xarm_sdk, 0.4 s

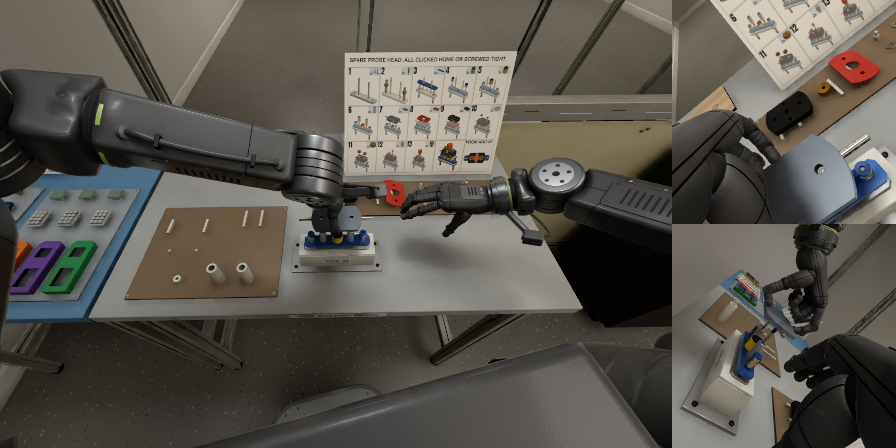R 389 -261 115, 16 39 -91, 36 83 42, 81, tips 13 -10 103, 18 89 104, 3 90 105, -11 90 102, -24 88 86. L 428 -90 136, -14 -7 -99, -97 20 12, 33, tips 12 -7 95, 13 -67 93, 6 -36 54, -8 -34 49, -18 -31 45. Base. Head -13 53. Camera 125 -19 535, 58 -13 -80, -23 -97 0
right.set_servo_cartesian([389.3, -261.0, 114.6, 155.0, -0.2, 156.8])
right.set_gripper_position(850)
right.move_thumb(12.6, -10.4, 103.3)
right.move_index(17.7, 89.0, 104.2)
right.move_middle(3.3, 89.7, 105.3)
right.move_ring(-10.5, 89.9, 102.2)
right.move_little(-23.6, 87.9, 85.7)
left.set_servo_cartesian([428.1, -90.1, 136.2, 173.1, -5.5, -100.8])
left.set_gripper_position(343)
left.move_thumb(12.1, -6.7, 94.7)
left.move_index(13.2, -67.3, 93.5)
left.move_middle(5.5, -36.4, 53.9)
left.move_ring(-7.9, -34.3, 48.6)
left.move_little(-18.1, -31.3, 45.4)
base.move(0.0, 0.0, 0.0)
head.move(-13.1, 53.4)

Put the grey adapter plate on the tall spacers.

right.move_thumb(12.5, -10.3, 103.3)
right.move_index(17.8, 89.0, 104.3)
left.set_servo_cartesian([427.4, -89.8, 131.2, 173.2, -5.5, -100.8])
left.set_gripper_position(185)
left.move_thumb(12.5, -16.4, 93.6)
left.move_index(14.7, -59.0, 91.6)
left.move_middle(5.5, -36.4, 54.0)
left.move_ring(-8.2, -33.6, 49.0)
left.move_little(-17.8, -31.2, 45.4)
base.move(0.1, 0.0, 0.0)
head.move(-13.0, 53.3)
